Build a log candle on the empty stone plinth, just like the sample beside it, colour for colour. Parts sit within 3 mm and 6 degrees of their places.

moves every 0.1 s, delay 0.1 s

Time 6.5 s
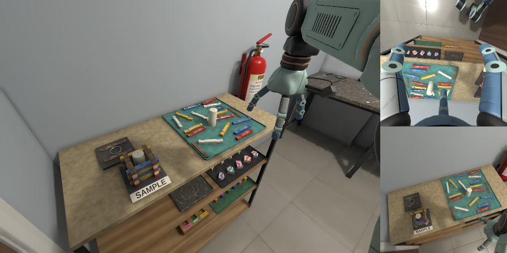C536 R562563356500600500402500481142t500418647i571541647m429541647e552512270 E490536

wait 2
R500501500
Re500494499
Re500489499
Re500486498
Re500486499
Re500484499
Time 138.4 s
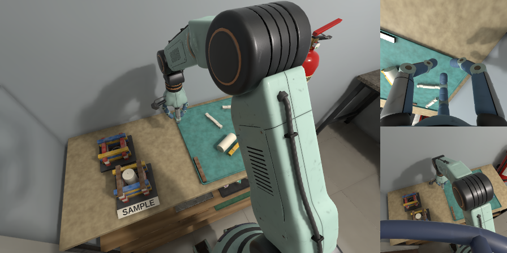C550 R491627377501600497478503598030t500477647i520512647m480512647e523523310 E478551

R545502526501503500500
R544501526501503499500
R544500526501503499500
R545499526501503500500
R546499528501503500500
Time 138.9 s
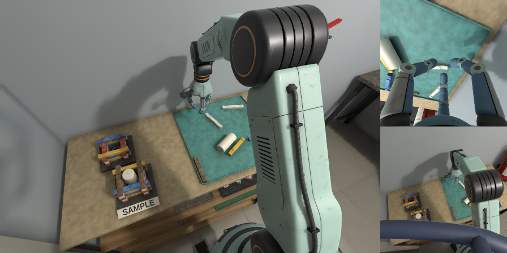C550 R518628394500600498484502599030t500477647i520512647m480512647e533526317 E478551

R546500528501503499500
R545501527501503499500
R545502527501502500500
R544505525501502500500
R542511524501503500500
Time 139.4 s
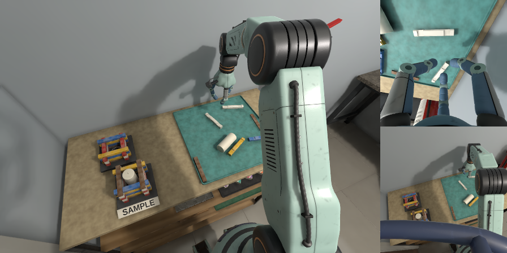C550 R543629408500600499489501599030t500477647i520512647m480512647e543534327 E478551

R540517522501503499500
R531524518501502499500
R520529512501502500500
R509525506
R503517502
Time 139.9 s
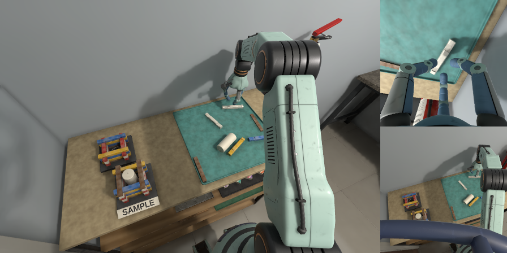C550 R555641415500600500493500600030t500477647i520512647m480512647e550546335 E478551

R500508500
hold
hold
R501503500t500498500i502501500m498501500
R501507500
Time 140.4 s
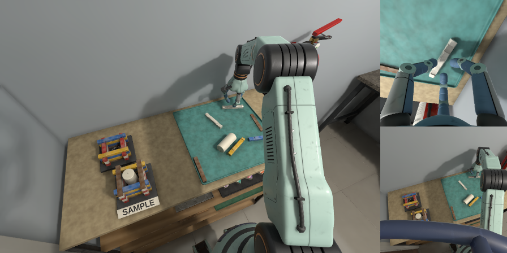C550 R555644416500600500493500600032t500476647i521512647m479512647e550547336 E478551

R501511500i501501500
R501512500
R500510500
R500507500
hold
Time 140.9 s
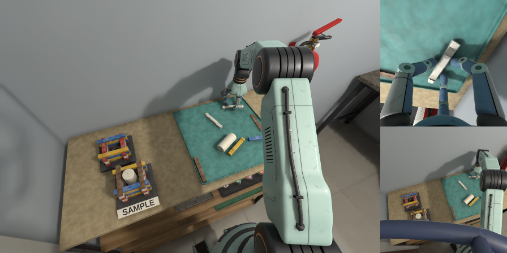C550 R555649416500600500493500600034t500475647i522513647m478513647e550549337 E478551

hold
hold
Rt500506500i496497500m504497500
hold
Rt500506500i496497500m505497500
Rt500506500i495498500m505498500
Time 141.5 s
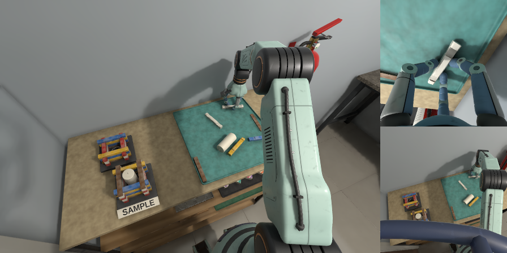C550 R555649416500600500493500600026t500480647i518510647m481510647e550549337 E478551

Rt500501500i498499500m505497500
Rt500500499i500500499m505497499
Rm506496499
Rt500506498i496497498m503498498
R500499500t500510497i492494497m505496497
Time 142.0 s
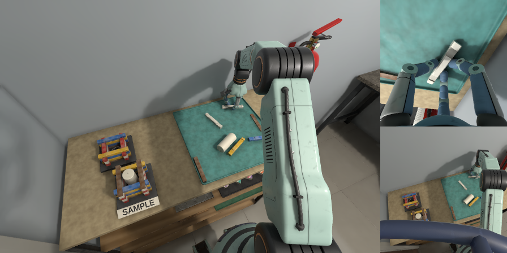C550 R555649416500600500493500600021t500480647i517510646m487509647e550549337 E478551

R500495500
R499486499500502499500m504495497
R498475497500504500500m505495497
R491468494500506500500
R481464490500509500500
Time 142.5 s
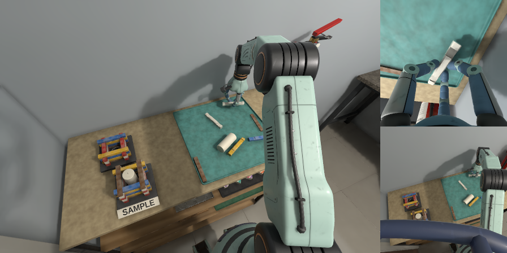C550 R553639414500600501498499600017t500482647i513509645m488510646e549544334 E478551

R470467485499512501500
R460474481499513501500
R455483477499513501500m503494498
R454491475499513501500
R453496474499514501500
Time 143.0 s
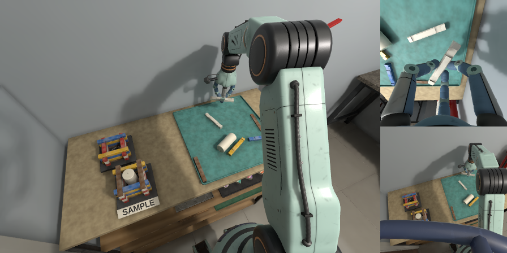C550 R530627402499600500525500597017t500482647i512509645m489509646e540531323 E478551

R452499474499514501500
R452500473499513501500
R451500472499513501500
R451500473499513501500
R450500475498514501500
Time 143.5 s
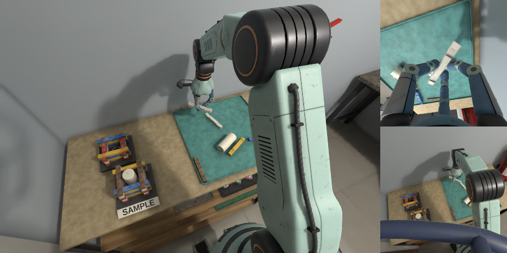C550 R506627388498600499546501589016t500482647i512509645m489509646e529525315 E478551

R450500475499514502500
R451500475499513502500
R452500474499513501500
R451500474499514501500
R452500475499514501500
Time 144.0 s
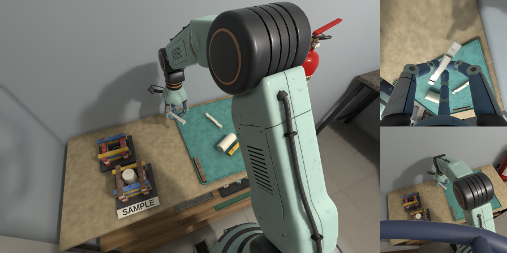C550 R479627374497600499567503574016t500482647i512509645m489509646e520523309 E478551

R452500475498513501500
R453499475498513501500
R452499474499513501500
R450500473499513501500
R451502474499513501500
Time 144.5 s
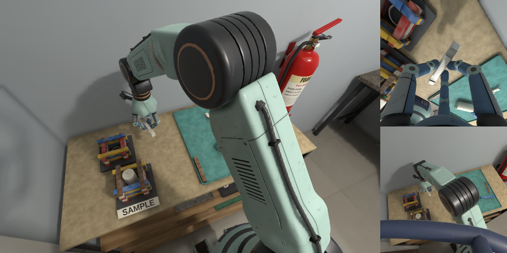C550 R452627360495600497584505554016t500482647i512509645m489509646e508526304 E478551

R454504476499513501500
R459506478499512502500
R470509483499508501500
R483510491499505501500
R493508497
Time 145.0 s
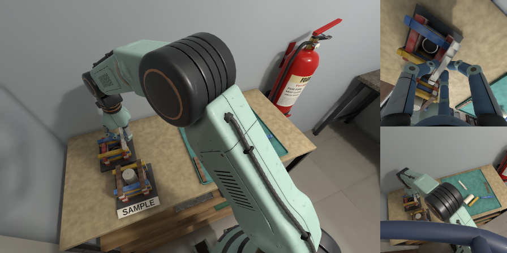C550 R433630349494600497592507538016t500482647i512509645m489509646e499531302 E478551

R498504499
hold
hold
hold
R500502499502500501500
R499503498503500501500
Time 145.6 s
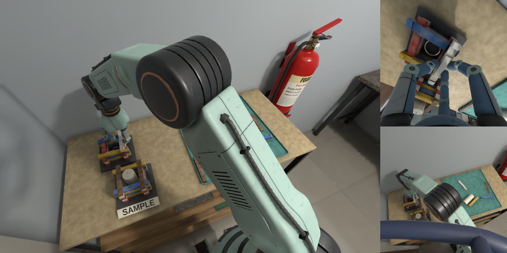C550 R432632349493600497592508537016t500482647i512509645m489509646e498531302 E478551

R499504498
R499505499
R500506500
R500505500
R500503500
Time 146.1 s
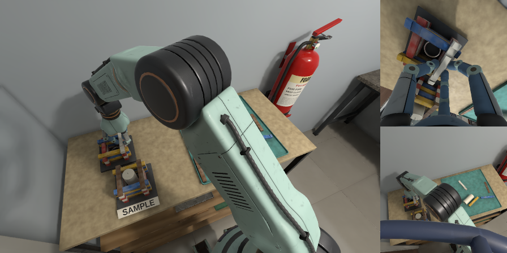C550 R432634348492600499592508538016t500482647i512509645m489509646e498531302 E478551

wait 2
Rt500504499i498498499m502498499
R499502500t500500501i500500501m500500501
R500502500t500498500i502501500m498501500
R501500500t500496499i504502500m496502500
R501497500t500495499i507502500m492503500
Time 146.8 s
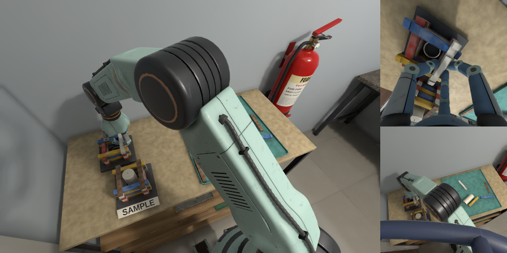C550 R432635348492600499592508538019t500480648i513510646m489510646e498531302 E478551

R501494500t500496499i507502501m492502501
R502490501t500499500i504501501
R506486503i502500501
R518486508500499500500m499500500
R531488513500497499500
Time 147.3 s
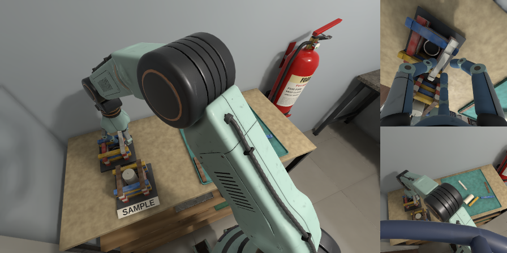C550 R435630349492600499592508538031t500476647i519512647m481512647e501528301 E478551

R540491518500497499500
R546494520500497499500
R548497520501496498500t500500499
R549498520501496498500
R549499520500496498500
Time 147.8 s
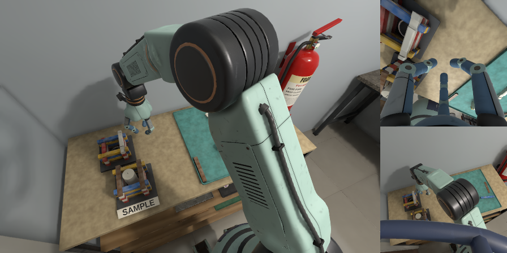C550 R458626360494600500590506544031t500476647i520512647m480512647e514522303 E478551

R549500520500496498500
R549500521500496498500
R549499522500496498500
R548499523501496499500
R548500523501497499500
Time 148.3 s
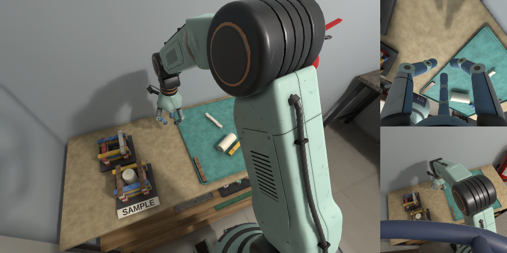C550 R485626371496600499586504551031t500476646i520512647m480512647e524520306 E478551

R548500522500497498500
R547501521500496498500
R547503521501496498500
R547507520501496498500
R546513519500496498500
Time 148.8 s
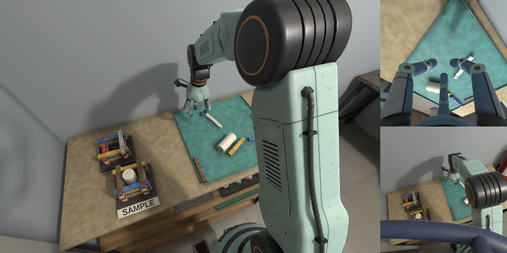C550 R514627385498600500582502557031t500476646i520512647m480512647e533521311 E478551

R542520517500496498500
R532528515
R521532511501498499500
R510527505501498499500
R503518501
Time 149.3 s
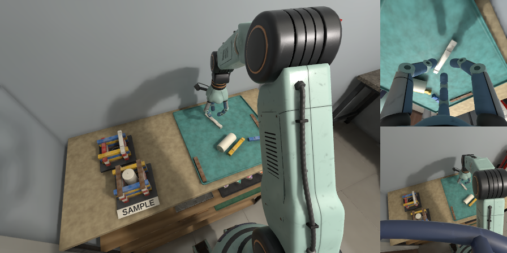C550 R529640391500600500579501561031t500476646i520512647m480512647e537529321 E478551

R500509499
hold
R500500500500499500500
hold
hold
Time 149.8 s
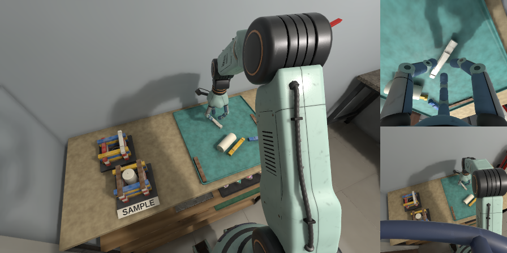C550 R529643391500600500578500562031t500476646i520512647m480512647e537529322 E478551

R501503500t500499500i502501500m498500500
R501507499
R501509499
R501510500i501500500
R501509500
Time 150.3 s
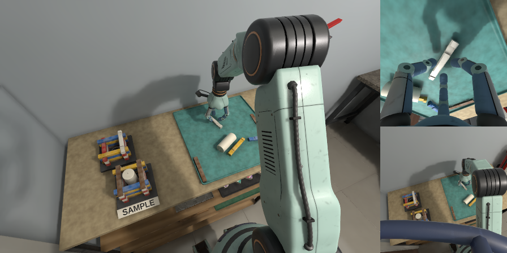C550 R529647391500600500578500562034t500475646i521513647m479512647e537531323 E478551

R500506500
hold
R500501500
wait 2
Rt500504500i495497500m504498500
hold
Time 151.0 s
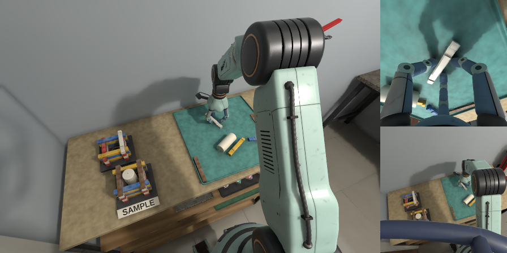C550 R530649391500600500578500562034t500475646i522512647m479512647e537532324 E478551

Rt500504500i495497500m504498500
Rt500504500i495497500m504497500
Rt500504500i495497500m504497500
Rt500499500i495497499m505497500
Ri494496499m500500499
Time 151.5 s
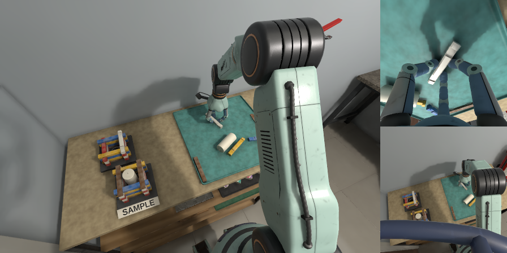C550 R530649391500600500578500562022t500480647i515509648m484509647e537532324 E478551

Rt500502499i498498499m502499499
Rt500507498i496497498m504497498
R500497500t500510497i495496497m508495497
R500492500t500508497m506495497
R498481499500501500500i496494497
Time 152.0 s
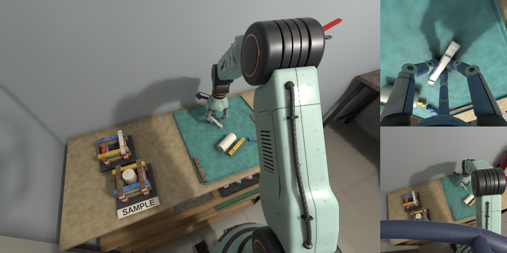C550 R530648391500600500578500562016t500481647i511509647m488508646e537531323 E478551

R495470498m502495498
R487464494500502500500t500506498i498494498
R477465490499503500500
R466472486499503501500
R457479483499503501500t500507497i499495498m500495499
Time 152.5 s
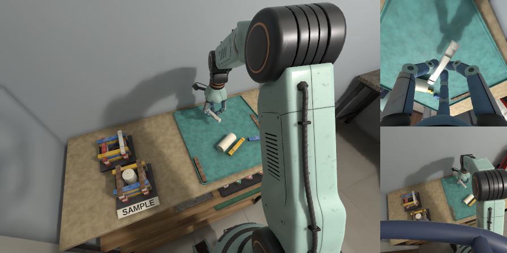C550 R522632388500600500580500559015t500480647i510507646m489508645e534523314 E478551

R451488481499503501500
R449493480499503501500
R449497479499504501500i496496497m504497498
R449499478499504501500
R449500478500503502500
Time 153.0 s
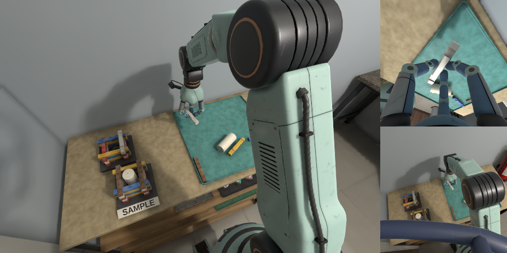C550 R495626377499600499584502554015t500480647i510508645m489508645e525521308 E478551

R451499479500503502500
R451499479499503501500
R451500479499503501500
R450501479499504502500
R450501478499504502500
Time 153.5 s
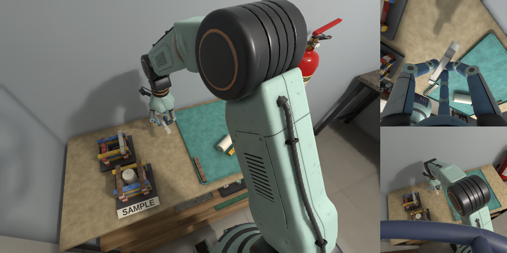C550 R465626364497600498588504548014t500480647i509508645m490508645e515522304 E478551

R449500479499503501500
R450500480500503501500
R450500480500503502500
R451500480499503502500
R451500479499503501500
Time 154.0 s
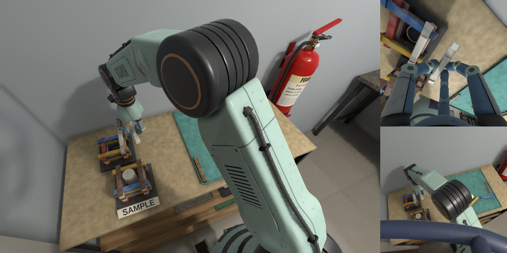C550 R441626353495600498590505543014t500480647i509508645m490508645e501529302 E478551

R451501479499504501500
R455505481500503502500
R463509485500502502500m502495498
R477510491500502501500
R489511496
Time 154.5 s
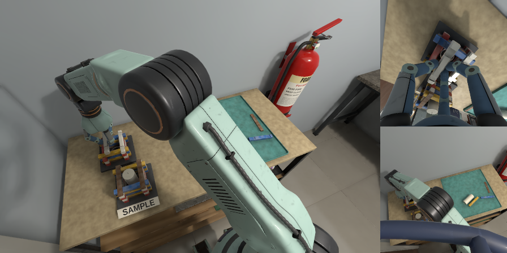C550 R417629343494600497592507538014t500480647i509508645m490508645e489538300 E478551

R496507498m502497498
hold
hold
hold
R500501501499499501500
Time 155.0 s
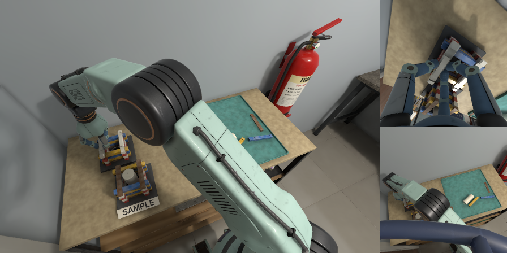C550 R416631342493600497592507537014t500480647i509508645m490508645e488539300 E478551

R500503501498499501500
R500504500
R501505500
R501506500
R500505500
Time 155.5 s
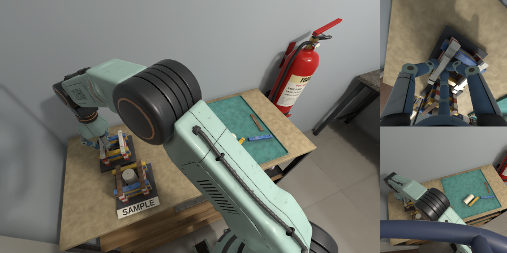C550 R416633342493600495592509538014t500480647i509508645m490508645e488540301 E478551

R500503500
hold
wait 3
R500502500501500501500
R499502500503500501500
hold
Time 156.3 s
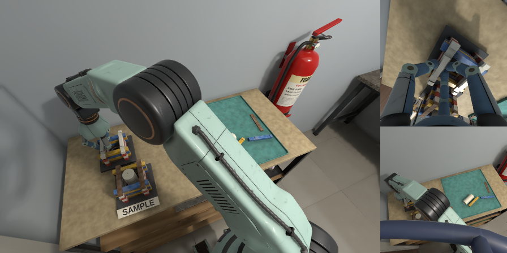C550 R416634343492600497592509538013t500480647i509508645m491508644e488539301 E478551

R499503500
R500502500
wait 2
Rt500505498i498496499
R499502500t500502500i499499500m501499500
Rt500499500i501501500m499501500
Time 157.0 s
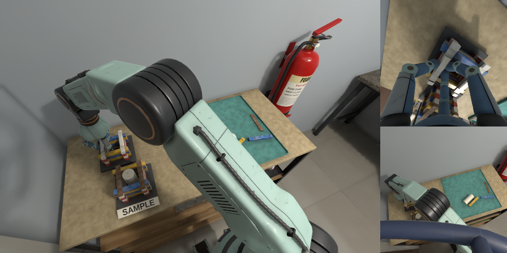C550 R415635343491600498592509538014t500480647i508508645m491508644e488539301 E478551

R499501500t500497500i503501500m497502500
R499498500t500495500i505502500m495502500
R500495500
R502489500t500499500
R507485500500499500500t500501500i505502501m496501501
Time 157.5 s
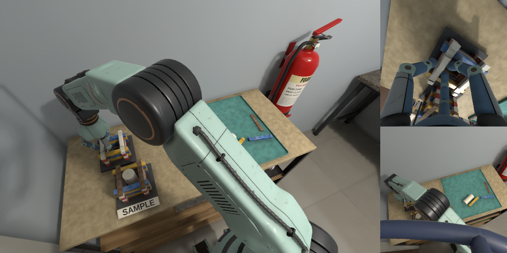C550 R416633342492600498592509538023t500475647i513511645m486511644e489538300 E478551

R519484502500496500500i506501501m495501501
R532486504501493500500m495501502
R542490506501490500500i504500501
R550494507501488499500
R552497508501488499500
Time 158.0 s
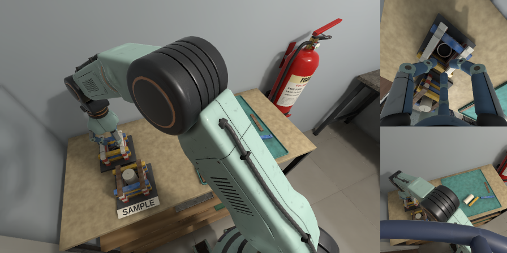C550 R431626345491600498586508550029t500476647i519511646m481512646e502526298 E478551

R552498507501488499500m499500500
R553499507501488498500
R554500508501488498500
R554500508501488498500i501500500
R553500507500489498500
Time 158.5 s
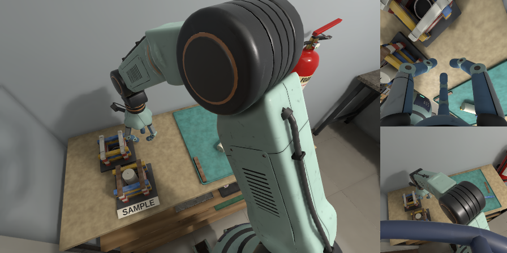C550 R463626349493600499571506570030t500476647i519511646m480512646e517516296 E478551

R553500507500488499500
R553500508501488499500
R552499508501488498500
R552498507501488498500
R552498507501488498500
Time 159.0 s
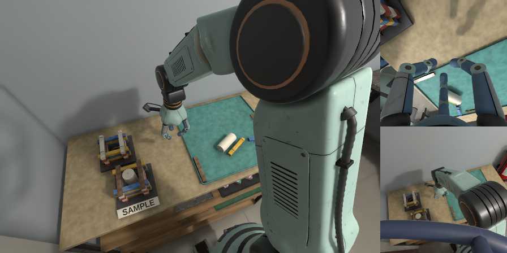C550 R489626353495600499556504583031t500476647i520511646m480512646e529511293 E478551

R553499506501488498500
R553500507500488499500
R554501508500488499500
R555501507501488498500
R554500506501488498500
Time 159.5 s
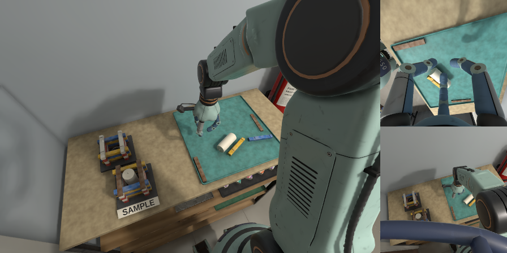C550 R522625357496600499533502594031t500476647i520511646m480512646e539509291 E478551

R552499507501488498500
R551500508500488498500
R552501509500488498500
R554501509501488498500
R553503508501488498500
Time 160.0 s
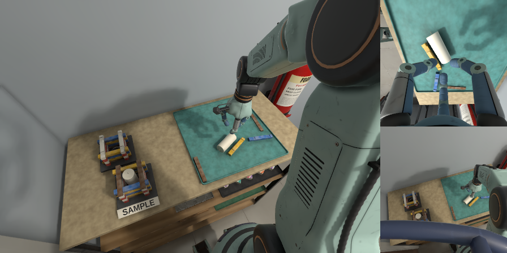C550 R548625361497600499513501599031t500476647i520511646m480512646e546509294 E478551

R551507508500488498500
R549514509500488498500
R546521509501488498500
R535528506501490499500
R523532503500491499500
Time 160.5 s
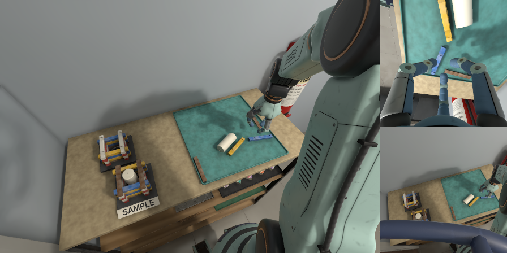C550 R574633365499600500490500600031t500476647i520511646m480512646e555515303 E478551

R511527502500494498500
R504518501500497499500
R500509500
R500503500
hold
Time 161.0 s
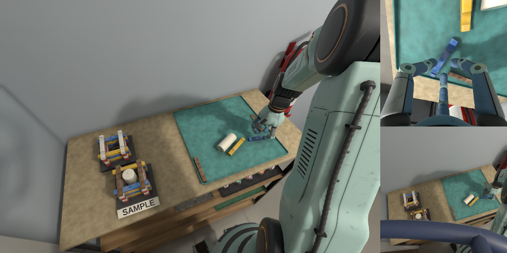C550 R579643366500600500483500598031t500476647i520511646m480512646e558518309 E478551

hold
R499503501501500499500t500499499i501501500m498501500
R498507501
R499510501t500499500
R500512501
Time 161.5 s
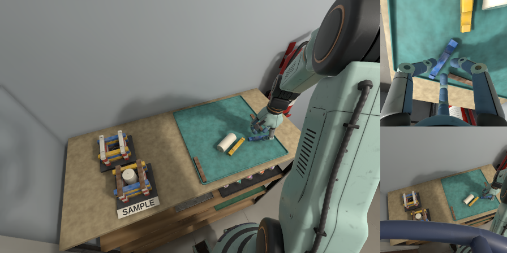C550 R578646366501600500483500598033t500475646i521512646m478513646e558520311 E478551

R501510501
R500507500
hold
hold
hold
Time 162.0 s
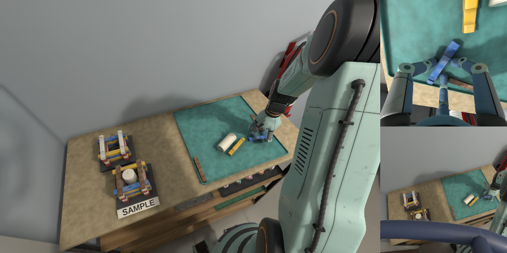C550 R578649366501600501483500598034t500475647i521512646m478513646e558521312 E478551

Rt500505500i496498500m504498500
hold
Rt500506500i496498500m504498500
Rt500506500i496498500m504497500
Rt500501500i496497500m504497500
Ri500499500m504497500
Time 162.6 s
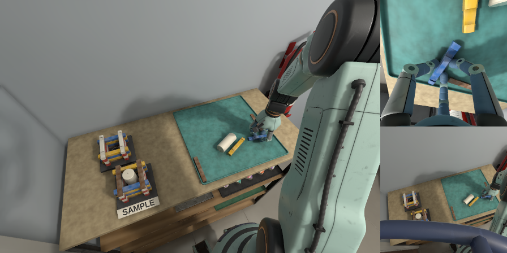C550 R578649366501600501483500598023t500481648i517510647m483510647e558521312 E478551

Rm505497499
Rt500505499i497498499m502498499
R500499500t500508497i492495497m505497497
R500496500t500509497m505496497
R499487500i494495497m506495497
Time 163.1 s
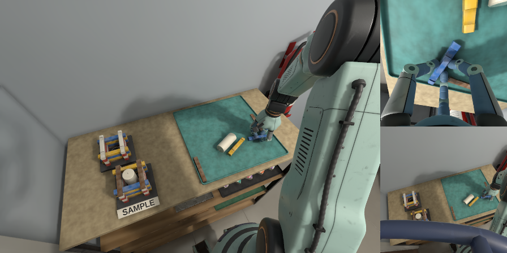C550 R578648366501600501483500598018t500481647i512509646m487510646e558521312 E478551

R497476500i497495498m503495498
R492468498500499500500i499495498m502495498
R483462496500498500500m501495499
R472464494499498500500
R463471493i500494499m500494499
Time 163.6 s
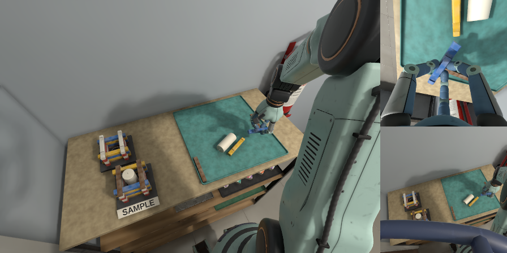C550 R571631365501600501481499598016t500481647i511509645m488509646e552513300 E478551

R456481492499499500500
R449489491498498500500
R447495491498498500500
R446498492499498500500
R446500492499498501500
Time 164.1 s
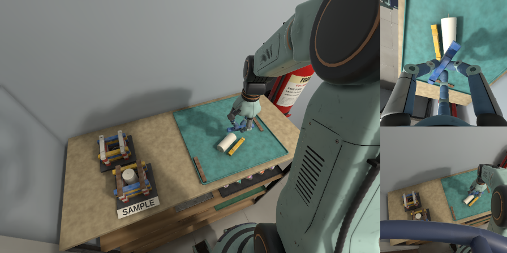C550 R544625360503600499478502597016t500481648i511509645m488509646e543509292 E478551

R448500492499498501500
R448500492
R447501491499499501500
R445501491499498501500t500509496i501494499m499494499
R446501492499498501500
